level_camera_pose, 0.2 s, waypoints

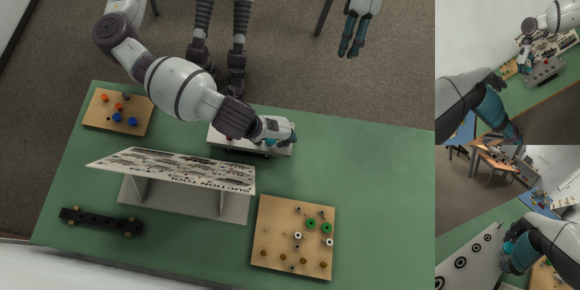R 131 869 344, 0 100 0, 100 0 7, 42, tips 22 26 153, 34 89 155, 9 89 154. L 326 663 580, 0 100 0, 19 0 98, 119, tips 21 14 152, 30 -130 154, 6 -130 154. Base. Camera 1772, -3 93 36, 100 3 0
R533717336500600500600500507042t500500500i500500500m500500500 L581666395500600500519500598119t500500500i500500500m500500500 B500500500

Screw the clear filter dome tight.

R533717336500600500592500540042 L582666395500600500519500598119
